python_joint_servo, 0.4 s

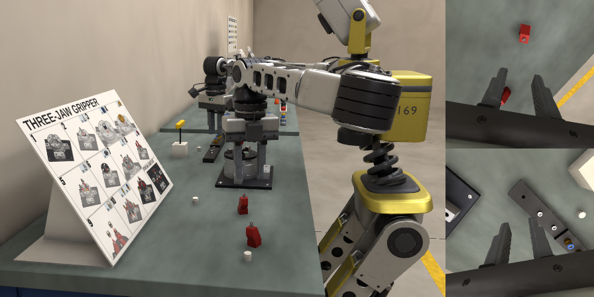R joints 89 44 -82 103 -89 97 2, 442 -180 959, 0 0 -100, 84 -55 0, 26. L joints 119 79 -109 135 -79 93 -18, 299 288 978, 0 0 -100, -95 -30 0, 36. Torso joints 381. Base. Camera 242 1135 1257, 13 -96 -26, -99 -13 0
right.servo_j([1.549, 0.769, -1.436, 1.797, -1.557, 1.691, 0.036])
right.gripper.move(0.026)
left.servo_j([2.085, 1.386, -1.904, 2.349, -1.381, 1.627, -0.312])
left.gripper.move(0.036)
torso.move(0.381)
base.move(0.000, 0.000, 0.000)

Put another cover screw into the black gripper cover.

right.servo_j([1.528, 0.802, -1.438, 1.749, -1.579, 1.677, -0.349])
right.gripper.move(0.023)
left.servo_j([2.087, 1.410, -1.899, 2.347, -1.384, 1.642, -0.334])
